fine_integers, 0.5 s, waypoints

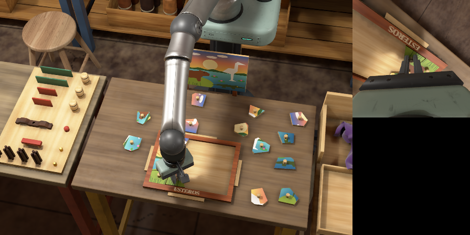R 752 -23 29, 0 1 -100, 65 -76 -1, 11. Base. Camera 1502 222 1480, -55 -17 -81, -22 97 -5
75156,-2336,2853,-29416,-10800,28,1094,0,0,0

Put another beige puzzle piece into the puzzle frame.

75212,-2666,2881,-29421,-10794,18,874,-1,19,0
